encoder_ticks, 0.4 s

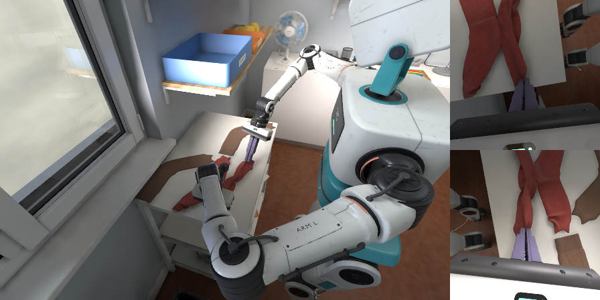R joints 92 56 -120 115 -97 40 -12, 420 -163 822, 14 38 -91, 94 -34 0, 3. L joints 81 42 -100 100 -95 68 -34, 452 159 819, 0 -14 -99, -100 3 0, 3. Torso joints 376. Base. Camera 254 578 1545, 27 -70 -66, -94 -34 -2
3089,2680,680,3352,944,2501,1916,3,2965,2527,905,3180,963,2818,1664,3,376,0,0,2048

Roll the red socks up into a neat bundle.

3188,2716,721,3419,1015,2599,1941,1,3046,2544,949,3215,1036,2921,1640,0,378,0,0,2048
